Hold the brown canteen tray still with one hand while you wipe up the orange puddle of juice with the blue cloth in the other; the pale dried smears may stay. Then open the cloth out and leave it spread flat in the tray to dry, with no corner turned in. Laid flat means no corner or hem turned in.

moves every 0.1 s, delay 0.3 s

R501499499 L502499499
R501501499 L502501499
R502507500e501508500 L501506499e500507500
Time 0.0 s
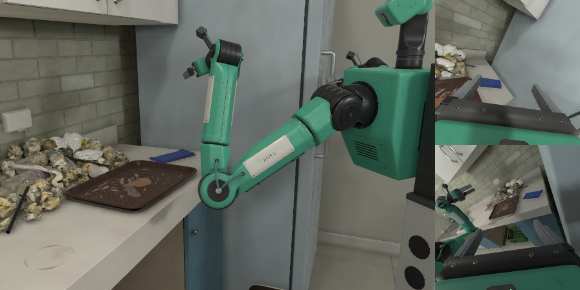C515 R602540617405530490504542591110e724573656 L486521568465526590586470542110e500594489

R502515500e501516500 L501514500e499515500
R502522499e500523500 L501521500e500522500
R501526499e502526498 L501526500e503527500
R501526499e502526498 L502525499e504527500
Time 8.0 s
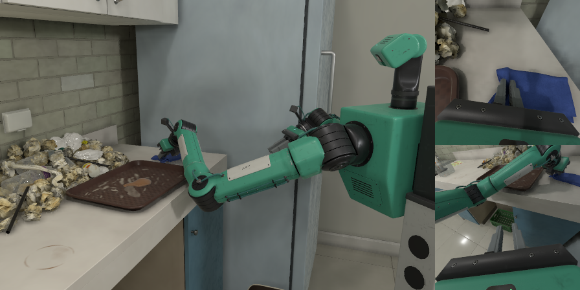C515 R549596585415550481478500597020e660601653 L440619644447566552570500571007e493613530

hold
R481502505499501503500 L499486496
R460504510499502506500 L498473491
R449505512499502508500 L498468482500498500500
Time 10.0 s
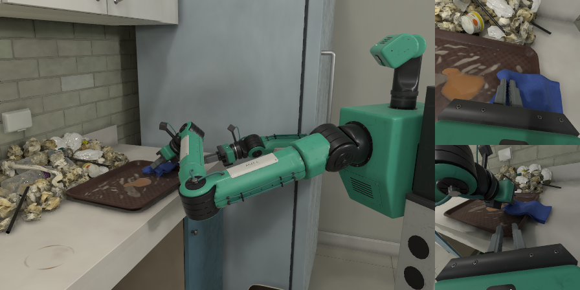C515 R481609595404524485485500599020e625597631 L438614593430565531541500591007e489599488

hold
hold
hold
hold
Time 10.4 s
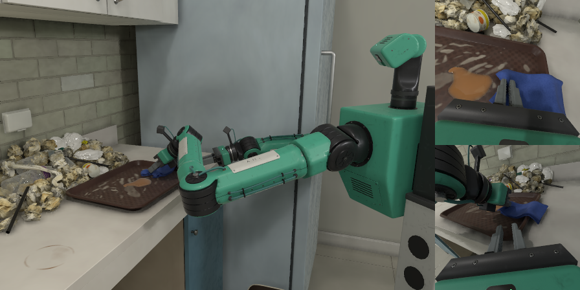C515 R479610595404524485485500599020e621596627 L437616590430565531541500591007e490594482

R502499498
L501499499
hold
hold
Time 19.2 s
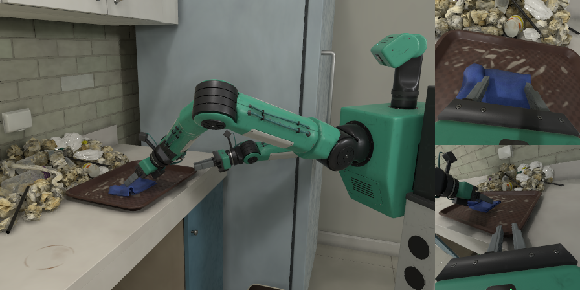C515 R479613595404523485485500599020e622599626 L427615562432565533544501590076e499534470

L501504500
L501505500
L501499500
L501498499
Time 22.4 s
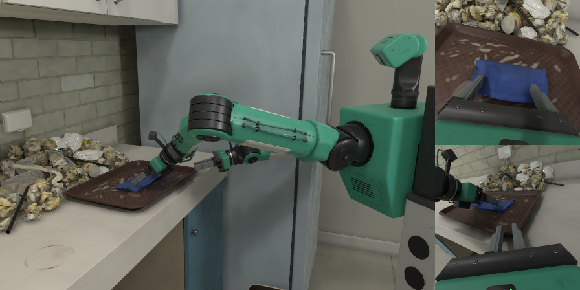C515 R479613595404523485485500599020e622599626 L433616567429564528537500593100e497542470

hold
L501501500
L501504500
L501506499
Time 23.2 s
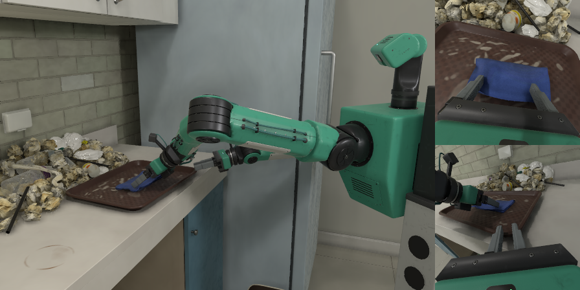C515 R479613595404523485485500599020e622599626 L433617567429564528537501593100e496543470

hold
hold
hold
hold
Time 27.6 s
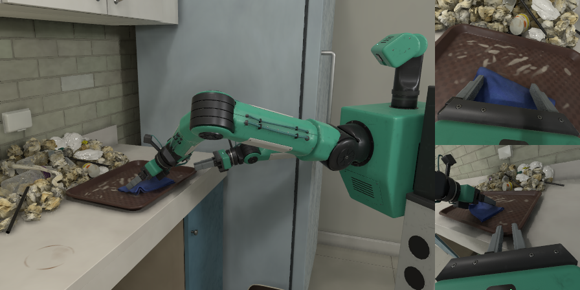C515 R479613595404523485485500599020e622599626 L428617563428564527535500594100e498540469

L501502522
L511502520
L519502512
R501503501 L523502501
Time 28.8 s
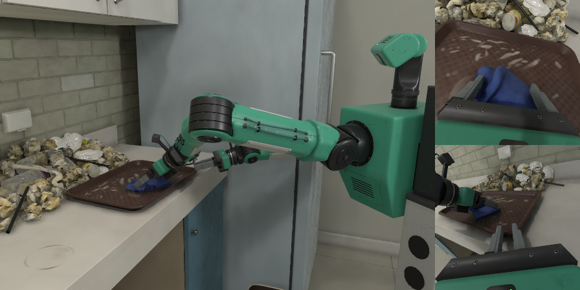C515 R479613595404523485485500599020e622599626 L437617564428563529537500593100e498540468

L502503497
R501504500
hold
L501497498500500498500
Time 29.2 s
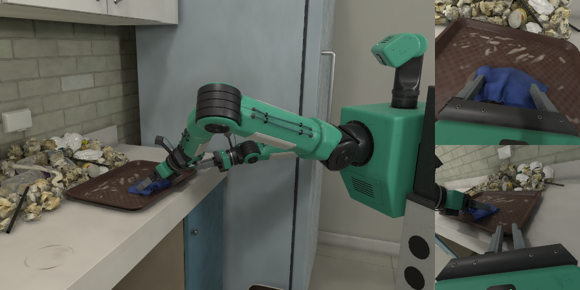C515 R479613595404523485485500599020e622599626 L439617559428563529537500593100e501536466

L501490498
R501504500 L501484498500499498500
L502480498
R502503500 L512483489500501499500e515478495
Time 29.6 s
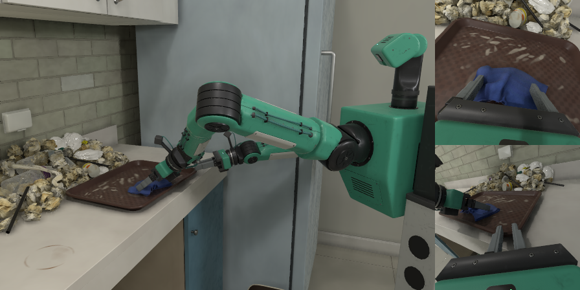C515 R479613595404523485485500599020e622599626 L439616559429564529537500593100e502534466

L524490477500503499500e524473487
L524495477e521480487
L512498488e509492493
L502500498500501500500
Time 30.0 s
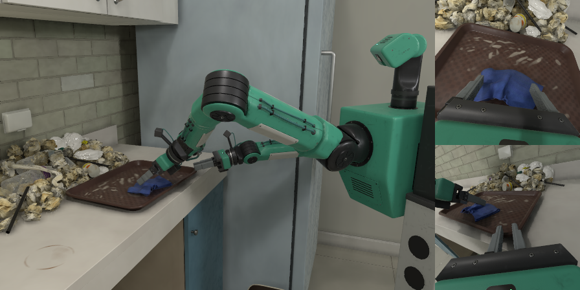C515 R479613595404523485485500599020e622599626 L442610556430565529538500593100e505528465

R500504501 L500501500
hold
R502504500 L501499499500500500468
L498501500
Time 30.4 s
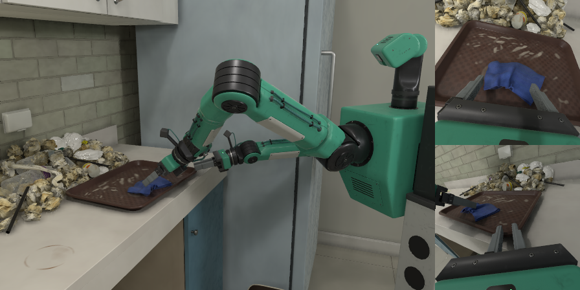C515 R479613595404523485485500599020e622599626 L446610551431565531540499592100e511523461

L495503500
L493506499
L494508499
L496510499
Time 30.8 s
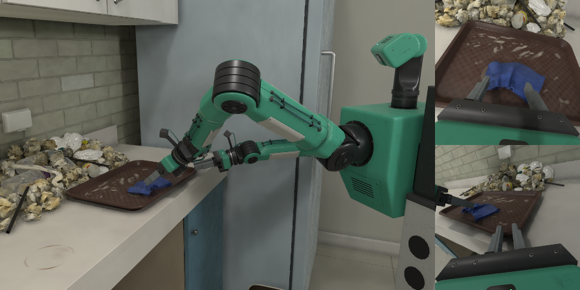C515 R479613595404523485485500599020e622599626 L446610551431565531540499592068e511523461

L498511499
L500508499
hold
hold
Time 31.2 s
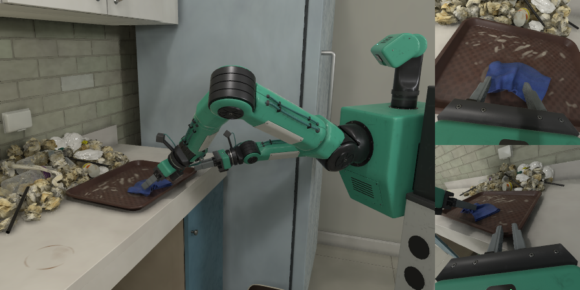C515 R479613595404523485485500599020e622599626 L443614551431565531540499592068e509526461

R502503500
hold
L501501500
R501504500 L501503500
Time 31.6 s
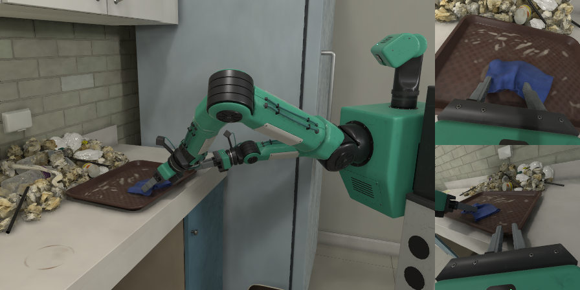C515 R479613595404523485485500599020e622599626 L443616551431565531540499592068e508528461

L500505501
L500505501500500501500
L501506500
L501499500
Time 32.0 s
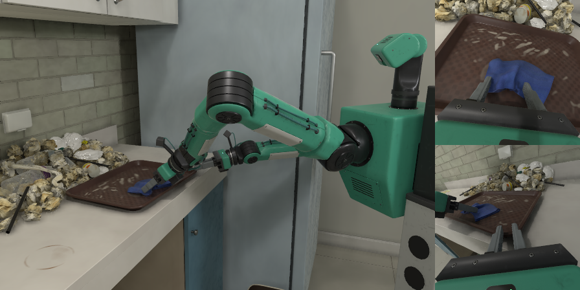C515 R479613595404523485485500599020e622599626 L443617551431565531540499592068e507529461

hold
hold
L501500499
hold
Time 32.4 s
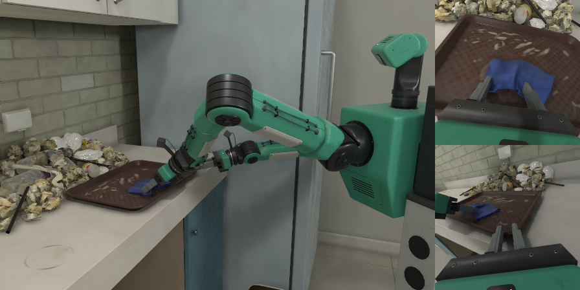C515 R479613595404523485485500599020e621599626 L443617551430564530540500592068e507530461

hold
L501500500500500499540
L501500500500499500540
L501500500500499500538
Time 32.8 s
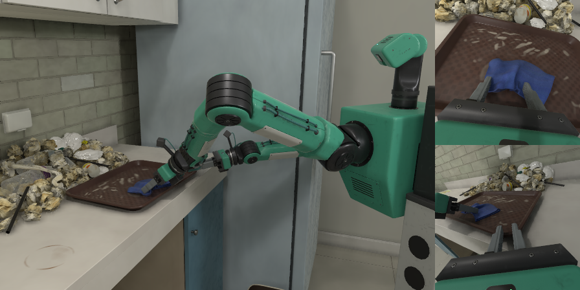C515 R479613595404523485485500599020e621599626 L443617551430565531540500592068e507530461

hold
L502500499
L503500499
L504500499
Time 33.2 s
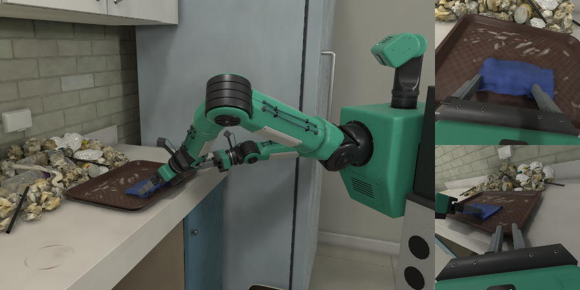C515 R479613595404523485485500599020e621599626 L443617551430565530539500592110e507530461

L505500499
L507501499
L508501499
L507501500
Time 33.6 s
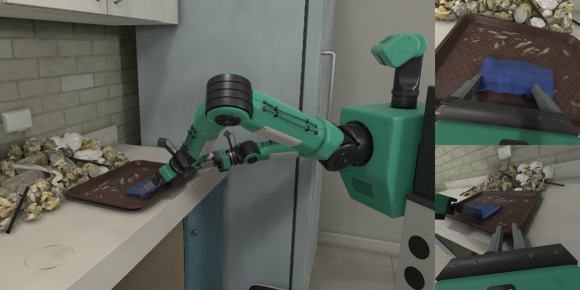C515 R479613595404523485485500599020e621599626 L444617551430565530539500592110e507530461

L505501500
hold
hold
hold
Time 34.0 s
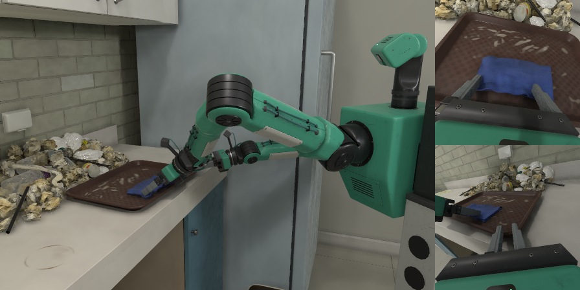C515 R479613595404523485485500599020e621599626 L446617551430564530539500592110e507530460

R504501500 L502500499
R513489500 L502494499
R524476501 L502487500
R535471501 L502482500
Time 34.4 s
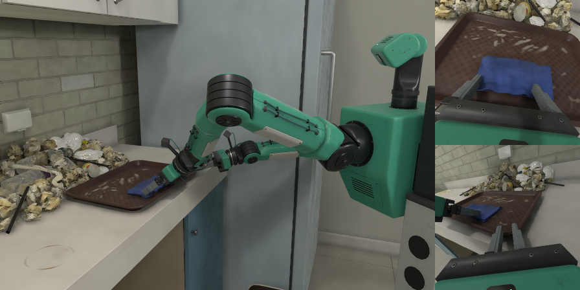C515 R479613595404523485485500599020e621599626 L446617551430564530539500592110e507530460

R539477500 L502481499
R527488499 L501488499
hold
hold
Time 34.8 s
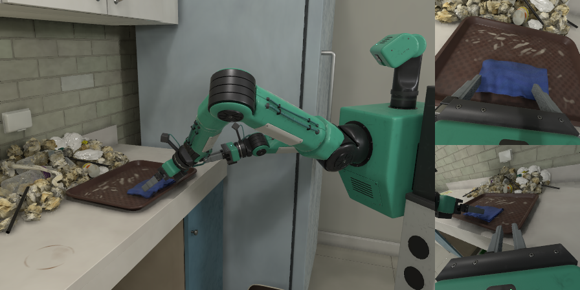C515 R489605595404524486485500599020e628598633 L446613551430565530539500592110e509527460

hold
hold
hold
R502498501 L502497500
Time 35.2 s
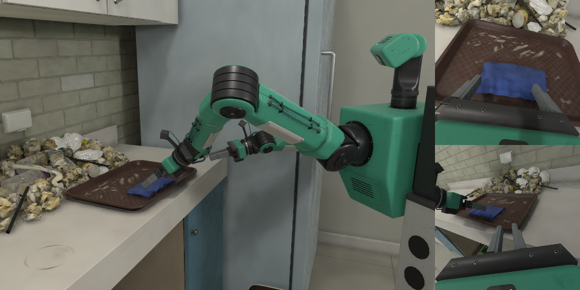C515 R493604595404524485485500599020e632599637 L446611551430565530539500592110e510526460

R502498501 L502498499
R502499501 L502498499
R502499500
hold
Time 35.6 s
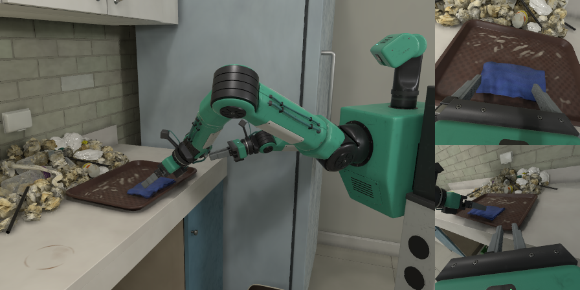C515 R493603595404524485485500599020e632598637 L446611551430565530539500592110e511525459

hold
R515495499e509506505 L499500494500508501460e506494498
R528491499e519509512 L497500489500515501460
R536490500500500501500e523509515 L497499485500518500460
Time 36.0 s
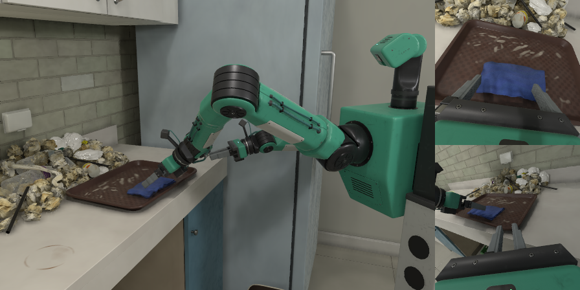C515 R494603596404524485485500599020e633598638 L446610551430565530539500592110e511525459

R535490499e523506514 L497500485501518500500e512494490
R534491499500499501500e522505513 L495502485501518500500e509498490
R533490498e522504512 L495502486500518500460e507497495
R533490499 L496501485500518500460
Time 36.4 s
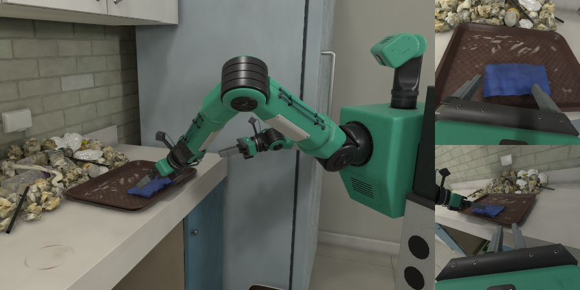C515 R504600595404523485485500599020e639601642 L445611547437565543557500582109e515521457

R532490500 L497499486500517500462
R521494500 L499499491500511500500
L500499496
hold
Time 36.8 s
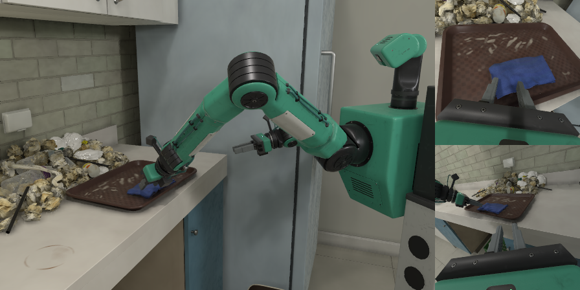C515 R518596595404523485484500599020e649604647 L443612541451564558576499565029e519519454

hold
hold
hold
L502499500
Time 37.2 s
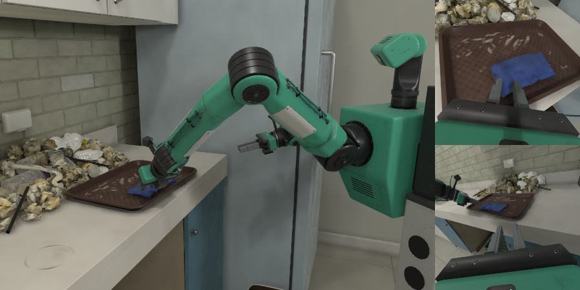C515 R521596595404523485484500599020e652603649 L442612539455565561580499560023e520517456

L502502500
L502504500500501500500
L502505501
L502505501
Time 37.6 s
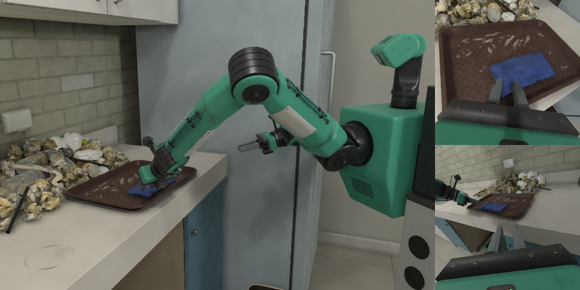C515 R521596595404523485484500599020e652603649 L442613540455565561580499560023e520517456

L503505500
L502504500
L502504500
L501505499
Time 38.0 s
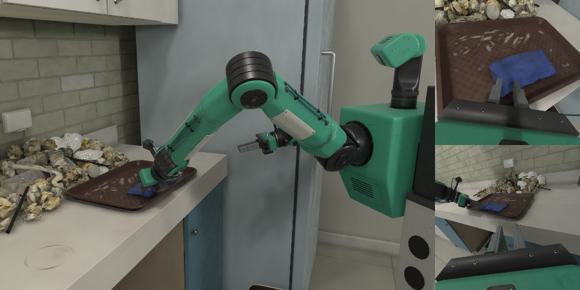C515 R521596595404523485484500599020e652603649 L443615540455565562581499559023e518520455

L501505499
L501505499
L501498499
hold
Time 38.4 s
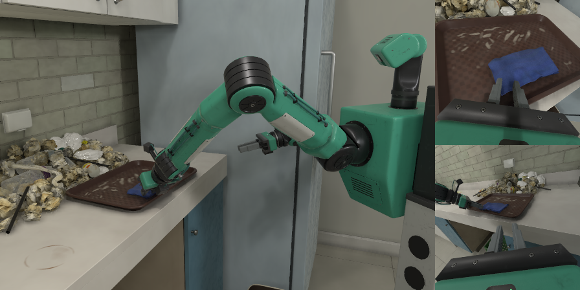C515 R521596595404523485484500599020e652603649 L443617540455565562581499559023e518521454

hold
hold
hold
hold
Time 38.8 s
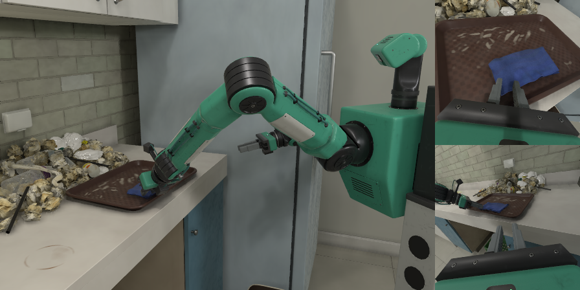C515 R521596595404523485484500599020e652603649 L443617540455565562581499559023e518522454

L502499500500500500497
hold
hold
L501499500500500501497
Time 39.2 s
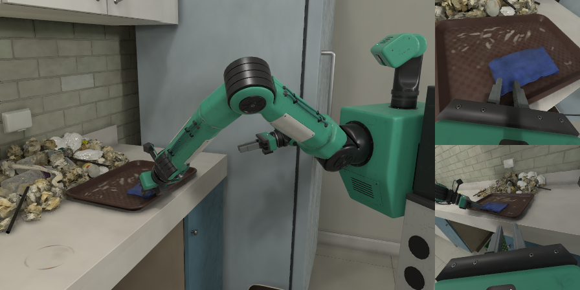C515 R521596595404523485484500599020e652603649 L443617540455565562581499559022e518522454

hold
L501499499500500500497
hold
L501499500500500500497
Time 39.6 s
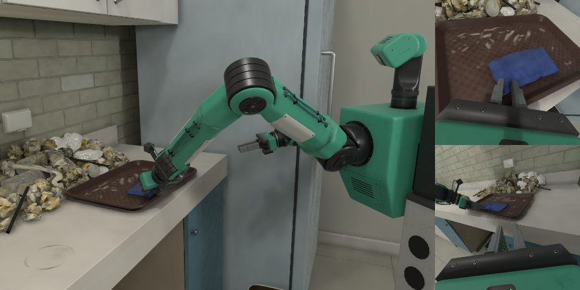C515 R521596595404523485484500599020e652603649 L443617540455564562581500559018e518522454

hold
L502499499500500500497
hold
hold
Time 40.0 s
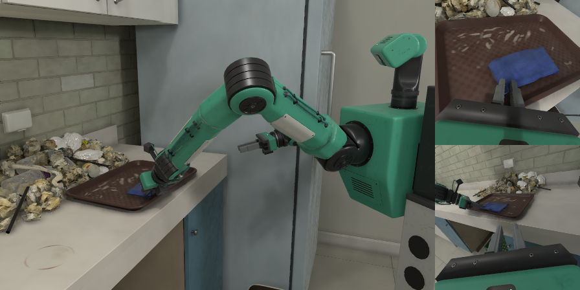C515 R521596595404523485484500599020e652603649 L443617540455564562581500559012e518522454

L501499500
hold
hold
hold
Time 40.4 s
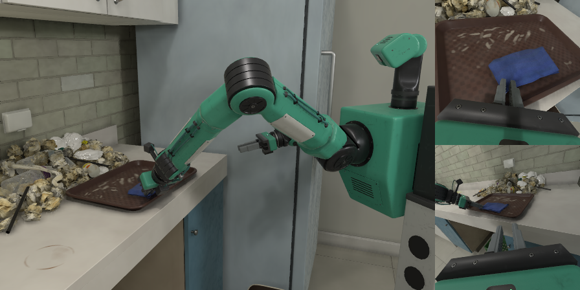C515 R521596595404523485484500599020e652603649 L443617540455564562581500559008e518522454

hold
hold
L500500499
hold
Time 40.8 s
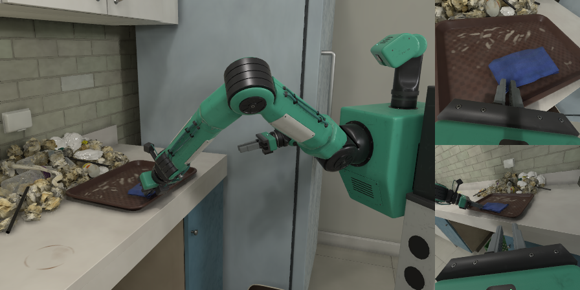C515 R521596595404523485484500599020e652603649 L443617540455564562581500559008e518522454

hold
L501500500500500500497
hold
hold
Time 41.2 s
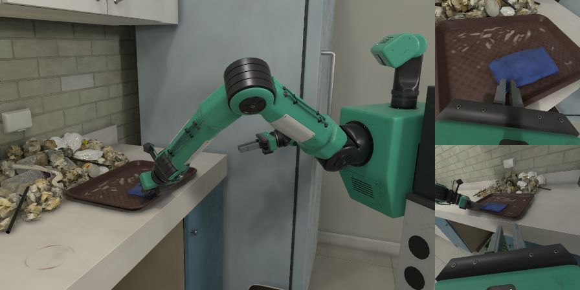C515 R521596595404523485484500599020e652603649 L443617540455564562581500559008e518522454

hold
hold
L499493500499499500508
L498487501499497499500
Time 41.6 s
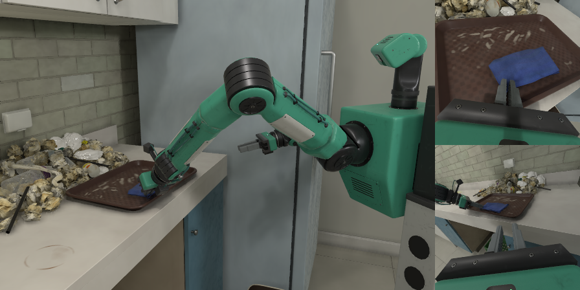C515 R521596595404523485484500599020e652603649 L443617540455564562581500559006e517522454

L497483501498496499500
L498484501498497500500
L499489500
L500495500500499500500
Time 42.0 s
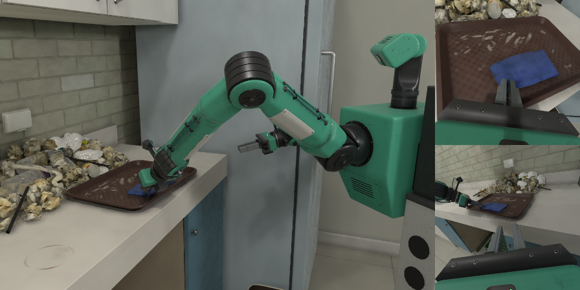C515 R521596595404523485484500599020e652603649 L441614540454566559579500562006e518516458

hold
hold
hold
hold
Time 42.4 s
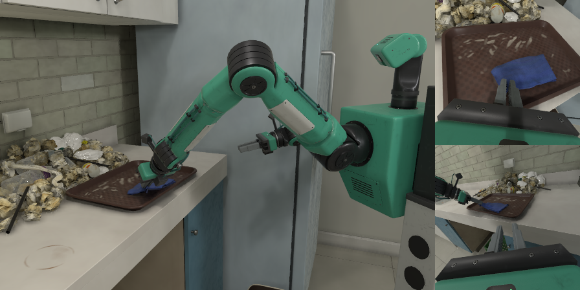C515 R521596595404523485484500599020e652603649 L441611541453567558578500563006e519513460

L502499499
hold
L503501497501501501500
L505503495501503501500
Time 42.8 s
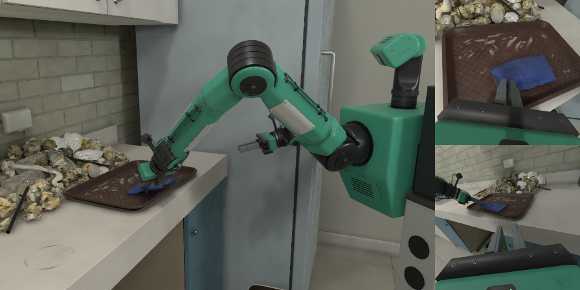C515 R521596595404523485484500599020e652603649 L441611541453567558578500563006e519513460

L506505494501503501500
L506505495501503501500
L504506498
L501507501
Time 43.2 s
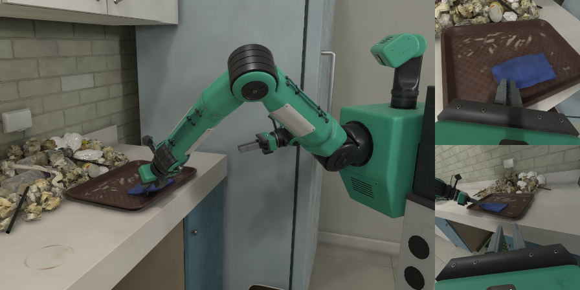C515 R521596595404523485484500599020e652603649 L442612539454566560579500561006e519515458

L500508502501500500500
L500508502501500501500
L500504501
hold
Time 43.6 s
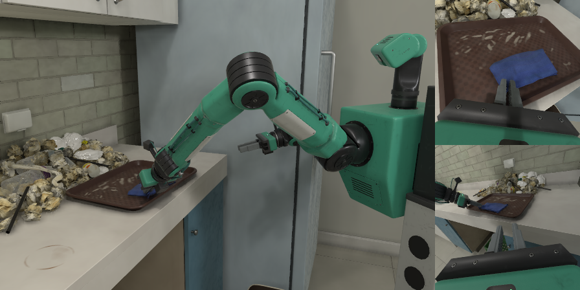C515 R521596595404523485484500599020e652603649 L442615539455565561580500559006e519519455

hold
hold
L501500500500500500526
hold
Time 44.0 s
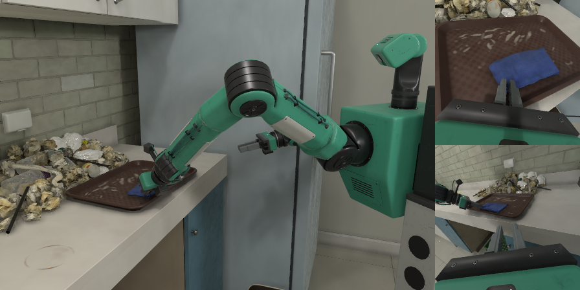C515 R521596595404523485484500599020e652603649 L442617539454564562580500559006e518523453

hold
hold
hold
hold
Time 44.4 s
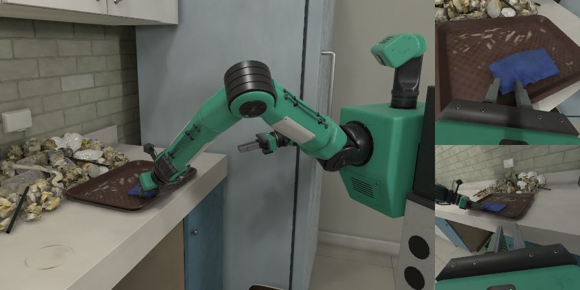C515 R521596595404523485484500599020e652603649 L442617540454564562580500559032e518523452

hold
hold
hold
hold
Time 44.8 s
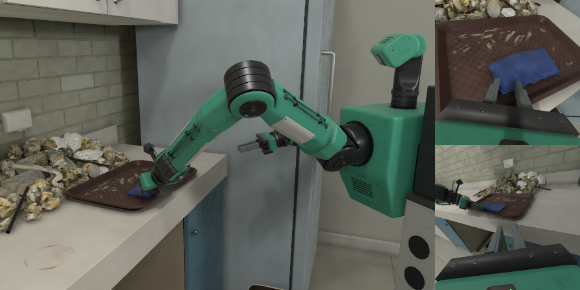C515 R521596595404523485484500599020e652603649 L442617540454564562580500559032e518523453

hold
hold
hold
hold
